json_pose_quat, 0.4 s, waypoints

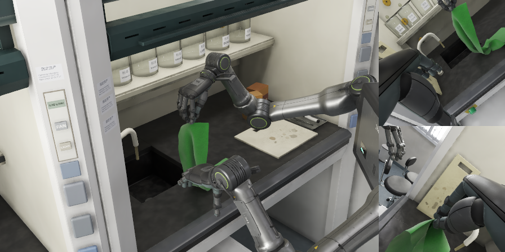R 747 -167 350, 20 24 -95, 62 72 31, 0, tips 18 45 150, 24 60 149, 4 59 150, -15 58 145, -33 60 130. L 686 204 279, 15 -19 -97, -55 80 -25, 114, tips 18 13 147, 25 -124 148, 5 -125 149, -15 -125 145, -33 -123 122. Camera 621 1296 1117, 8 -88 -47, -100 -7 -5
{"right": {"position": [0.747, -0.167, 0.350], "rotation": [0.053, 0.346, 0.925, 0.150], "gripper": 0.000, "thumb": [0.018, 0.045, 0.150], "index": [0.024, 0.060, 0.149], "middle": [0.004, 0.059, 0.150], "ring": [-0.015, 0.058, 0.145], "little": [-0.033, 0.060, 0.130]}, "left": {"position": [0.686, 0.204, 0.279], "rotation": [0.043, -0.298, 0.947, -0.116], "gripper": 0.114, "thumb": [0.018, 0.013, 0.147], "index": [0.025, -0.124, 0.148], "middle": [0.005, -0.125, 0.149], "ring": [-0.015, -0.125, 0.145], "little": [-0.033, -0.123, 0.122]}}

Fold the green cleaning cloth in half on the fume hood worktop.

{"right": {"position": [0.795, -0.108, 0.273], "rotation": [0.061, 0.350, 0.921, 0.162], "thumb": [0.019, 0.064, 0.144], "index": [0.024, 0.054, 0.147], "middle": [0.005, 0.056, 0.148], "little": [-0.033, 0.061, 0.129]}}
